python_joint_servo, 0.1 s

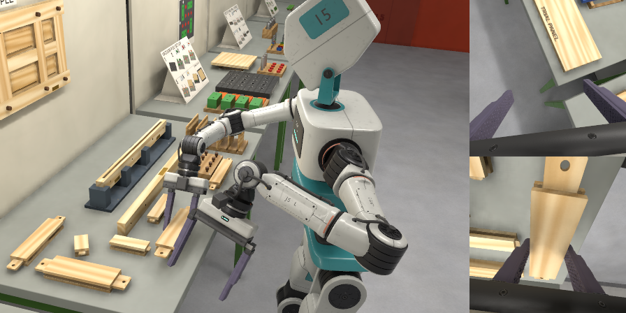R joints 68 14 -76 88 71 -67 -6, 490 102 66, 13 48 -87, -97 26 0, 60. L joints 110 95 -94 126 72 -92 -87, 403 487 213, 40 28 -87, 86 -46 24, 128. Torso joints 394. Base. Camera 361 1337 939, -2 -89 -45, -100 0 6
right.servo_j([1.195, 0.242, -1.330, 1.527, 1.246, -1.171, -0.097])
right.gripper.move(0.060)
left.servo_j([1.918, 1.659, -1.639, 2.199, 1.248, -1.599, -1.515])
left.gripper.move(0.128)
torso.move(0.394)
base.move(0.000, 0.000, 0.000)

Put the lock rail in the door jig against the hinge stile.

right.servo_j([1.241, 0.288, -1.332, 1.588, 1.228, -1.200, -0.153])
right.gripper.move(0.050)
left.servo_j([1.918, 1.659, -1.638, 2.202, 1.248, -1.601, -1.513])
